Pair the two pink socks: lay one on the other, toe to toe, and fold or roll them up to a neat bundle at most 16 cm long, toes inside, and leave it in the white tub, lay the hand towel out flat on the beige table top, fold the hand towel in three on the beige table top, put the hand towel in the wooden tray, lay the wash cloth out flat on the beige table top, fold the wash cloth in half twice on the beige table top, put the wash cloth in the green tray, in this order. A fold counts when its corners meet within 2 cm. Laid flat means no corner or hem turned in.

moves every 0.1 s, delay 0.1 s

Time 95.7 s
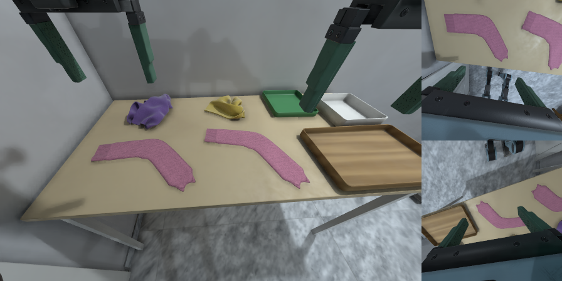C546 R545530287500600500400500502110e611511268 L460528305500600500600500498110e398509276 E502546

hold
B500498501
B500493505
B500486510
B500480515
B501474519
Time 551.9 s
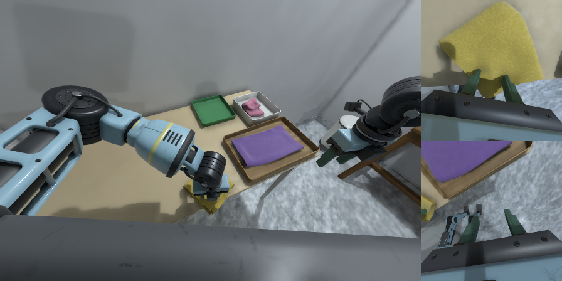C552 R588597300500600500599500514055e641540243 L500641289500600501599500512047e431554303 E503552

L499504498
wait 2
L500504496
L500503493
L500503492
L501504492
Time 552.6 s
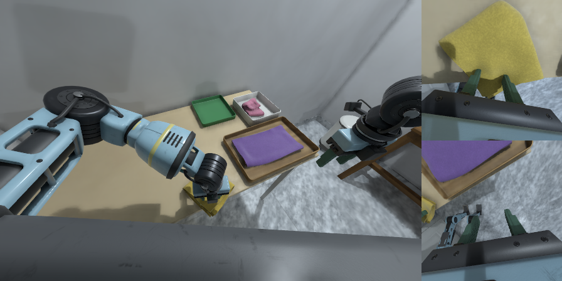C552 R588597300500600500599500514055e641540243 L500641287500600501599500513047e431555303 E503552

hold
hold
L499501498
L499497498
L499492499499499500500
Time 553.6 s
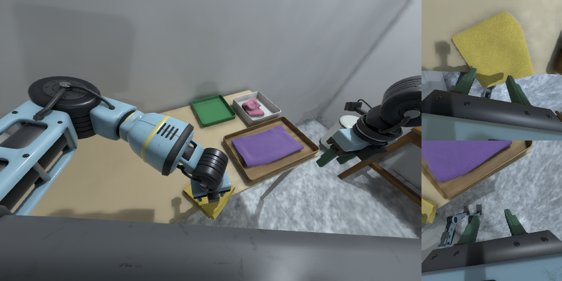C552 R588597300500600500599500514055e641540243 L500632286500600500597500524066e430550303 E503552

L500483499500485500500
L500487499500487500500
L500492499500492500500
L500498500
hold
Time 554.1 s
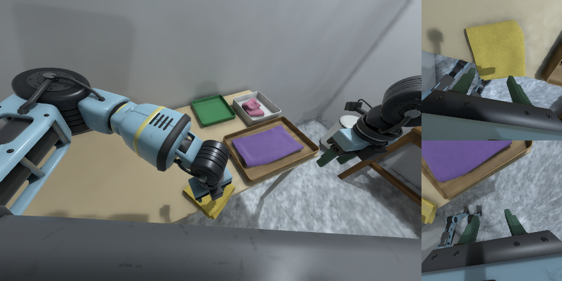C552 R588597300500600500599500514055e641540243 L499625285500600501590499544070e428546303 E503552

hold
hold
B493496503
B482489507
B469481512
B459475515
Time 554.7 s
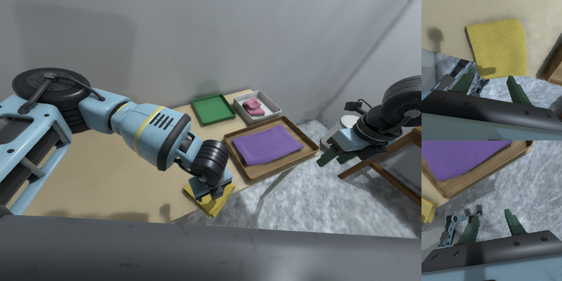C552 R588597299500600500599500514055e641540241 L500625285501600500590499544070e429546302 E503552

B453471517
B451470518
B451471518
B456474517
B465479514
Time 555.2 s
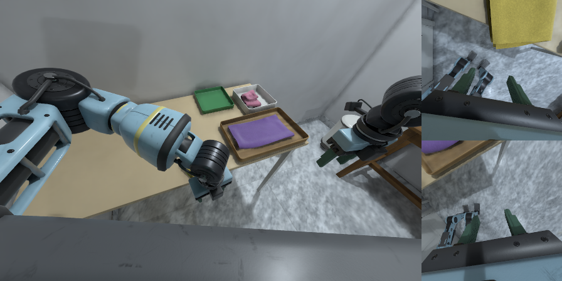C552 R588597300500600500599500514055e641540242 L499625285500600501590499544070e429546301 E503552

B476485509
L499501503499500500500 B489493504
R499501503
hold
hold
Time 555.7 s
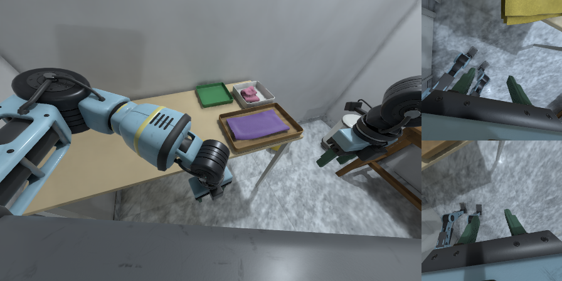C552 R588597300500600500599500515055e640540243 L499625285500600500590500544070e428546304 E503552

hold
hold
hold
hold
L499500500500499500500
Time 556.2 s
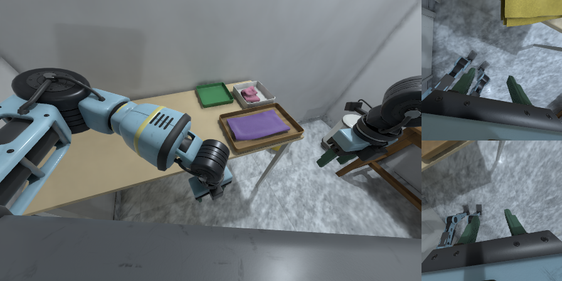C552 R588597300500600500599500514055e641540243 L500625285500600500590500544070e428546303 E503552

L499500500501498499500
L499501500501497499500
L499502500501495498500
L498502500502493498500
L497502500503492497500
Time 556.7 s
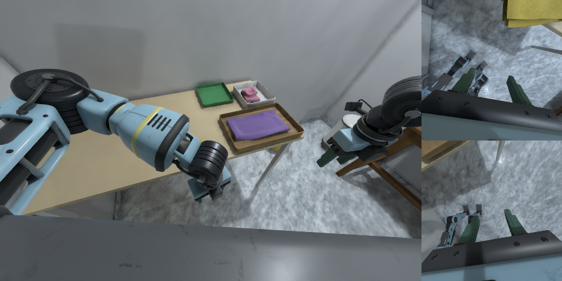C552 R588597300500600500599500514055e641540243 L499625285502600501587497549070e427546303 E503552

L496503500503490496500
L496504501503489496504
L496505502504488496500
L496505502505486495500
L495505502506486495500
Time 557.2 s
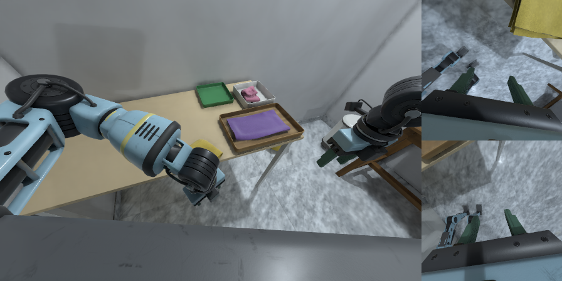C552 R588597300500600500599500514055e641540243 L497627286508599509576488564074e423549302 E503552

L494505503507485495503
L494505504507485494500
L495506504507485494500
L495507505508485495500e497511498
L495506506509486495504
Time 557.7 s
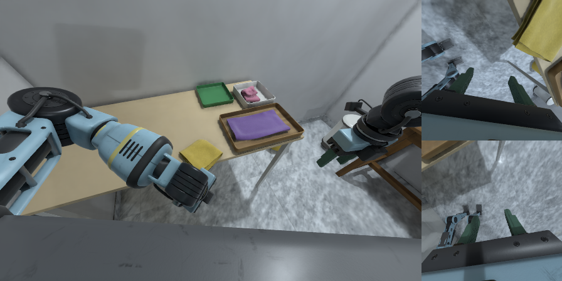C552 R588597300500600500599500514055e641540243 L494630288514596526550471581077e418556301 E503552

L495506507510486494500
L495508507510487495500
L496507508511488495500
L496507508511489495504
L497507508511491496500
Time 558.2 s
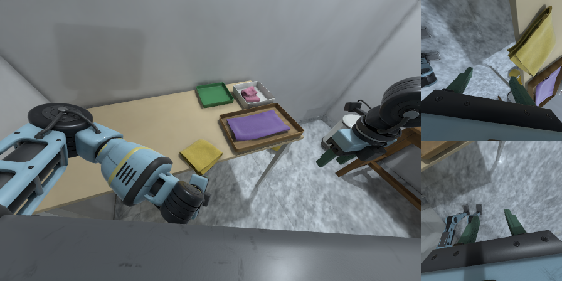C552 R588597300500600500599500514055e641540243 L492634292514588545528453584081e418563300 E503552

L497507509511492497500
L497507510511492497500
L497507512512493498500e511510500
L499507513512494498500e522498505
L500506514512494498500e533485509
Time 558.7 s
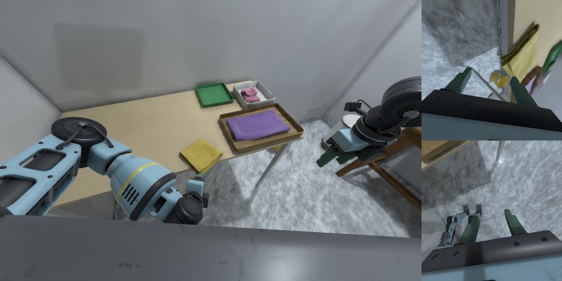C552 R588597300500600500599500514055e641540243 L490638297510574566511433573085e424570299 E503552

L500504515511494499500e536481508
L499504515511494499500e533486505
L499504515510494499500e529492502
L500504514509495500500e525496500
L500504512509496501500e521499499
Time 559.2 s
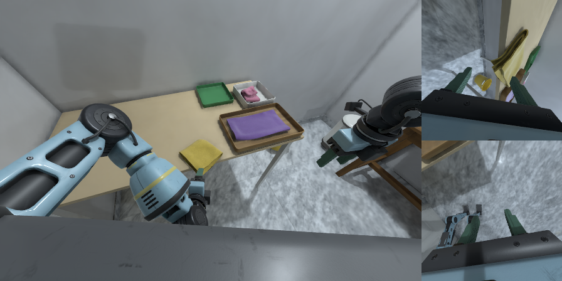C552 R588597300500600500599500514055e641540243 L490640306504558581501419558085e441564302 E503552

L499504510508497501500e518501498
L500504508507497500500
L501503507506498500500e512503498
L501502506505499500500
L501501506504499500500
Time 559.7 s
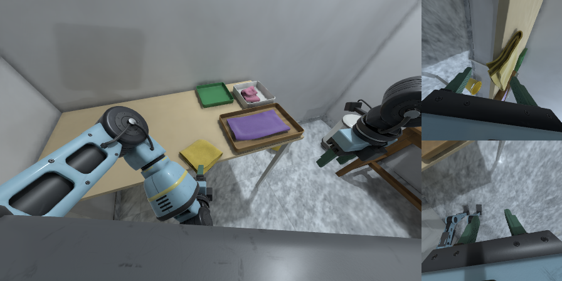C552 R588597300500600500599500514055e641540243 L490642311499547588499412547085e448565301 E503552

L500501504502499500500
L500501502501499500500e505500499
hold
hold
hold
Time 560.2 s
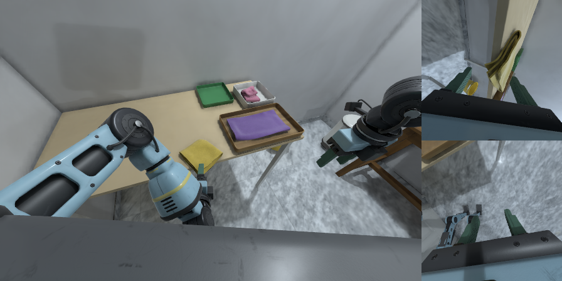C552 R588597300500600500599500514055e641540243 L490643312498544590498410544085e450566300 E503552

L496502503
L492503507e499496501
L494503510
L498502512
L499502514
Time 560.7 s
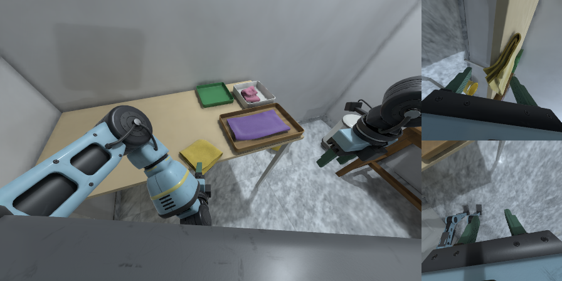C552 R588597300500600500599500514055e641540243 L488644315498544590498410544085e449564301 E503552

L499501515
L499500514
L500499512e501493501
L501497509
L502495506500500500493
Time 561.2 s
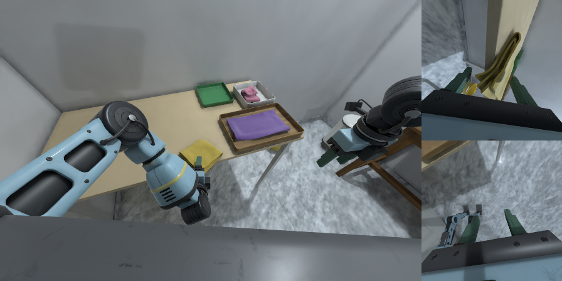C552 R588597300500600500599500514055e641540243 L487644323498544590499410544085e448561302 E503552

L501495503
L500495501500500500489
L499496499
L500497498500500500490
L500497497
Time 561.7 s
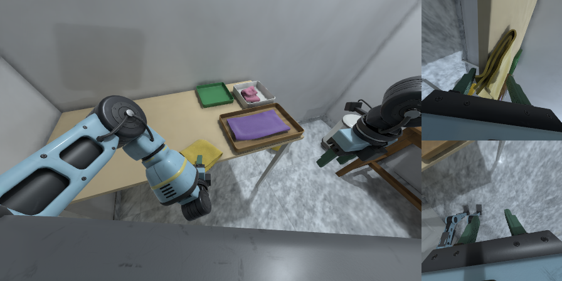C552 R588597300500600500599500514055e641540243 L488642324498544590498410544068e447559302 E503552

L500497497500500500490
L500497497
L500498497500500500492
L500500497
L500501498500500500492
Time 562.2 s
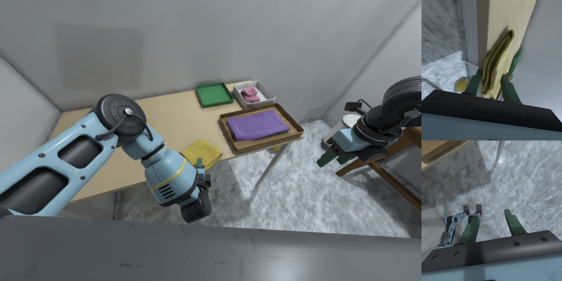C552 R588597300500600500599500514055e641540243 L487640322498544590498410544040e447558302 E503552

L500501499
L500502499
hold
hold
hold
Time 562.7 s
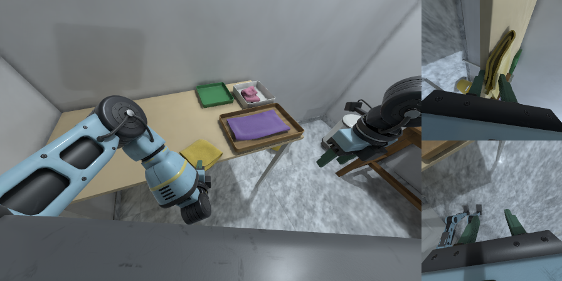C552 R588597300500600500599500514055e641540243 L488641321498544590498410544032e447559302 E503552

L500501499500500500497
L500502499
L500503499500500500497
L501503498
L501503498500500500497
L500502498
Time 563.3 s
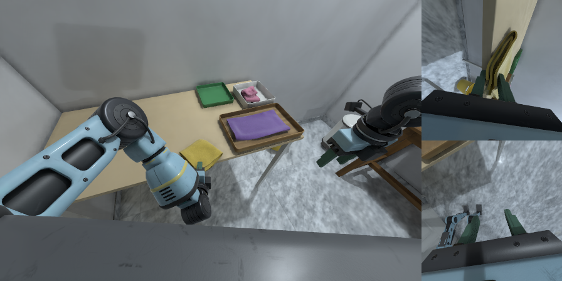C552 R588597300500600500599500514055e641540243 L488642321498544590498410544023e448561302 E503552

L500502499500500500497
hold
L500502500500500500497
hold
L500501499500500501497
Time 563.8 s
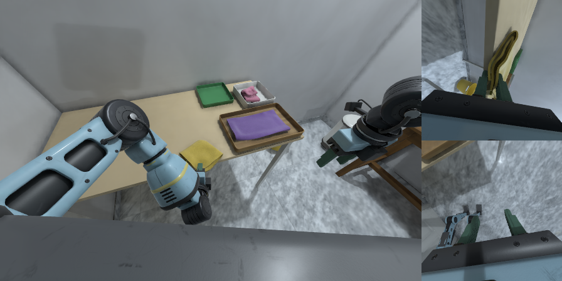C552 R588597300500600500599500514055e641540243 L488643320498543590498410543018e448561302 E503552

hold
L500501500499500500497
hold
L500502499499500500497
hold
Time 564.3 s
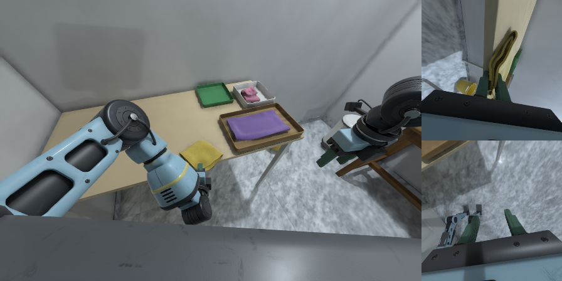C552 R588597300500600500599500514055e641540243 L488643320497543590499410543014e448561302 E503552

L500500499499500500497
L500498500498500500500
L500496500496500500497
L500492500496501500500
L499488501495501500497
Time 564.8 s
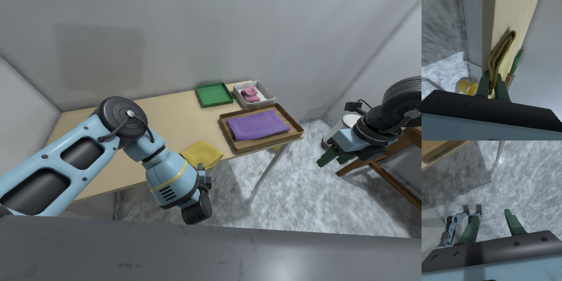C552 R588597300500600500599500514055e641540243 L488641320498546589499411546013e448560302 E503552

L499485502494500500500
L499482503493499500500
L500481503492500500500
L501480505491501500500
L502479506490501500500
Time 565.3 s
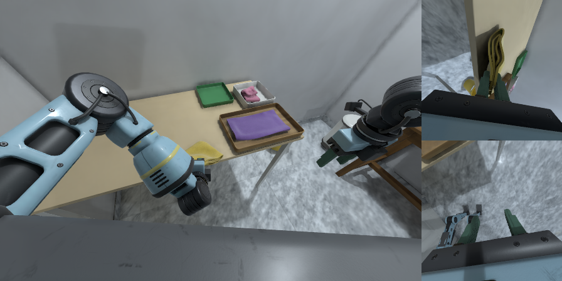C552 R588597300500600500599500514055e641540243 L488632322498557582499418557012e441548304 E503552

L502477508489501500500e482466498
L501476510488502500500
L500476512488503500500
L500477512488504500500
L501475512488504500500
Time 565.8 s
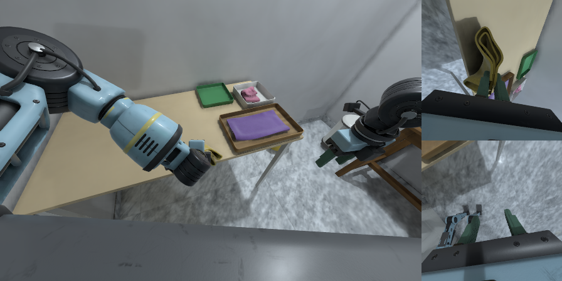C552 R588598300500600500599500514055e641540243 L488620327501573568501432573012e431532302 E503552

L501474511488504501500
Re500499500 L501475511489504501500e488474490
L500476512490504501500
L500477510490504501500
L501477509491505501500
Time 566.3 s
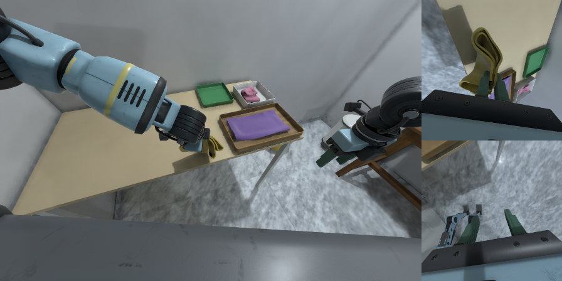C552 R588597300500600500599500514055e641540243 L488606333504585552508448585012e422518298 E503552

L500480508491505501500
L499481508492505501500
L499484507493504501500
L500486507494504501500
L500489506496503501500
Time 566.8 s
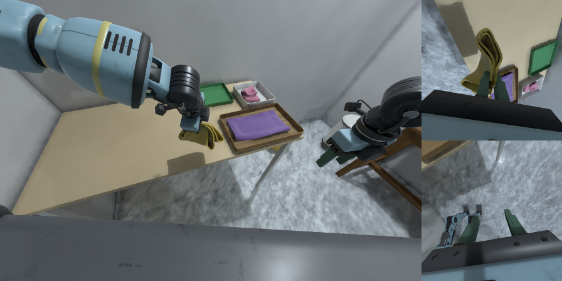C552 R588597300500600500599500514055e641540243 L488596338507592538516461591012e418513295 E503552

L500491504497503500500
L499494503497502501500e500497498
L499497502
hold
hold
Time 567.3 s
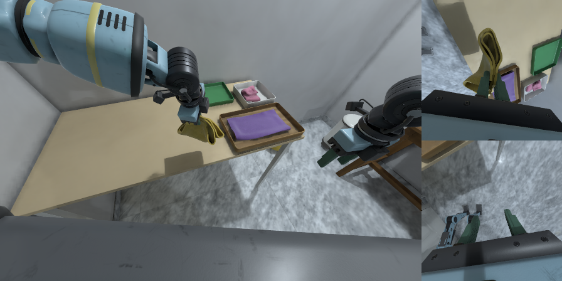C552 R588596299500600500599500514055e641540242 L488591339507594534520466592012e418511293 E503552

hold
hold
hold
hold
hold
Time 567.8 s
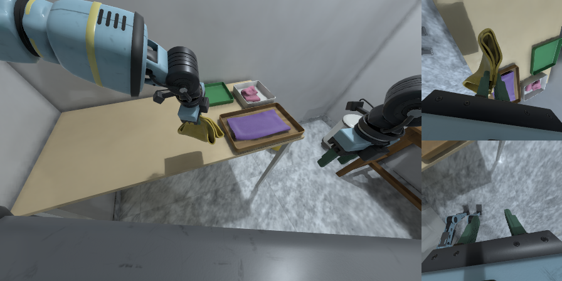C552 R588596299500600500599500514055e641540243 L488591339507594534520465592012e418511293 E503552

hold
hold
hold
hold
hold
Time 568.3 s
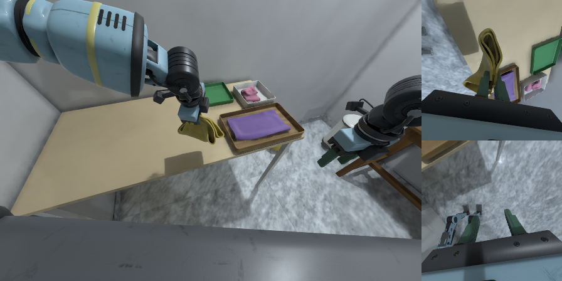C552 R588596299500600500599500514055e641540243 L488591339507594534520465592012e418511293 E503552

hold
hold
hold
hold
hold
hold
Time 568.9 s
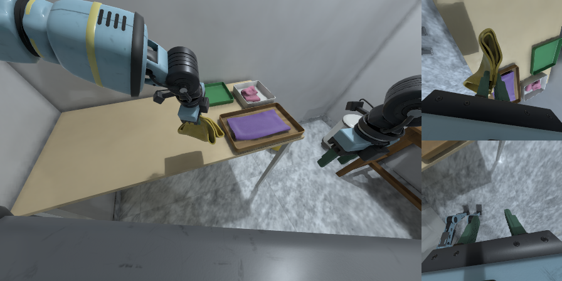C552 R588596299500600500599500514055e641540243 L488591339507594534520465592012e418511293 E503552

hold
hold
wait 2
L498498503
L496496506500501500500
L493494510
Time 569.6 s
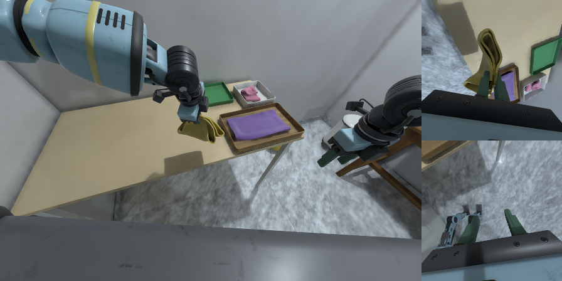C552 R588596299500600500599500514055e641540243 L487590340507594534521465591012e417511293 E503552

L491492514499501500500
L489489519
L487488522500501500500
L486487522
L486486521500501500500
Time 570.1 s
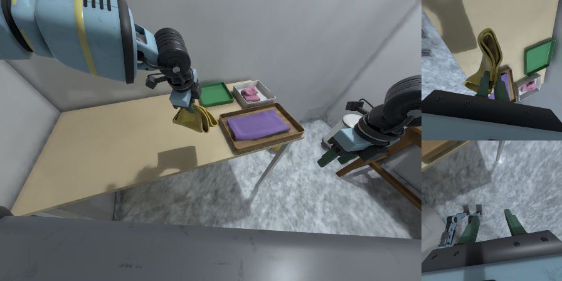C552 R588596299500600500599500514055e641540242 L482585349508594533522466591012e414512293 E503552

L488487519500502500500
L489490517
L492493513
L495495508
L498497503
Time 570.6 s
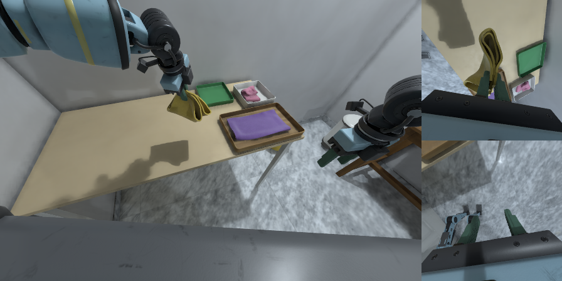C552 R588596299500600500599500514055e641540242 L476579358509594533523466591012e412514293 E503552

L499499501
L500500500
hold
hold
B503499499
